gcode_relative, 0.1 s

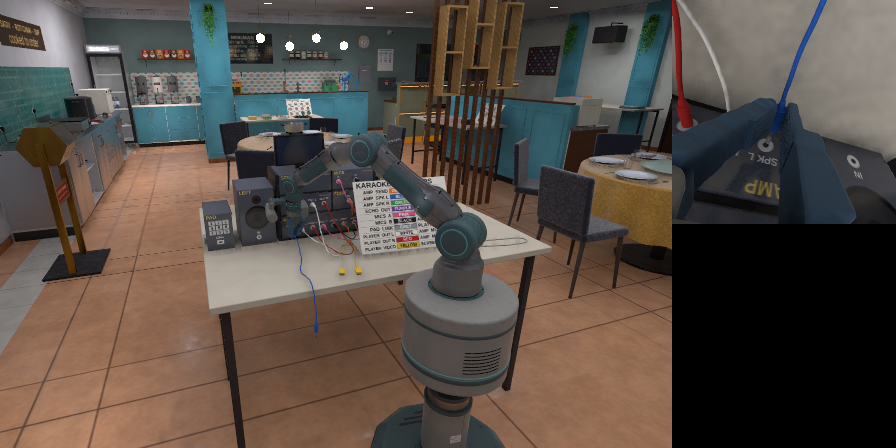R 595 470 854, 26 4 -96, -18 98 0, 10. Base. Camera -1010 593 1511, 92 -18 -36, -19 -98 -1

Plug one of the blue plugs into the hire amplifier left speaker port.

G91 G1 X0.0 Y0.0 Z0.0 A0.0 B0.0 C0.0 S0.1
